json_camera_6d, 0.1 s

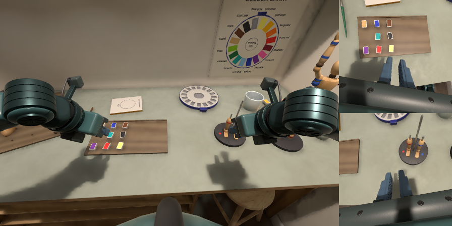R 199 48 440, -10 24 97, 98 -12 13, 15. L -197 52 440, 13 33 93, 97 17 -19, 15. Base. Head 0 41. Camera 503, 0 -75 -66
{"right": {"position": [0.199, 0.048, 0.440], "rotation": [-0.146, -0.964, 0.224, 0.984, -0.119, 0.129], "gripper": 0.015}, "left": {"position": [-0.197, 0.052, 0.440], "rotation": [0.224, -0.927, 0.301, 0.966, 0.171, -0.193], "gripper": 0.015}, "base": [0.000, 0.000, 0.000], "head": [-0.002, 0.720]}

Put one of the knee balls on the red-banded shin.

{"right": {"position": [0.199, 0.048, 0.439], "rotation": [-0.146, -0.964, 0.224, 0.984, -0.119, 0.129], "gripper": 0.015}, "left": {"position": [-0.197, 0.052, 0.440], "rotation": [0.224, -0.927, 0.301, 0.966, 0.170, -0.194], "gripper": 0.015}, "base": [0.001, 0.027, 0.002], "head": [-0.001, 0.720]}
